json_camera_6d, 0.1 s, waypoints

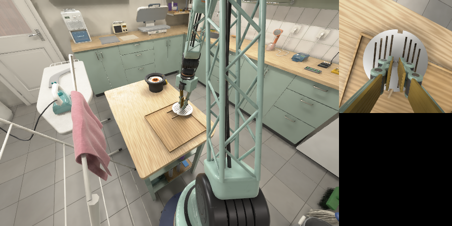R 102 -54 947, -4 73 68, 75 47 -46, 13. Camera 687, 0 -71 -71
{"arm": {"position": [0.102, -0.054, 0.947], "rotation": [0.656, -0.495, 0.569, 0.753, 0.473, -0.457], "gripper": 0.013}}

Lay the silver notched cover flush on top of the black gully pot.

{"arm": {"position": [0.102, -0.075, 0.926], "rotation": [0.657, -0.495, 0.569, 0.753, 0.472, -0.458], "gripper": 0.000}}
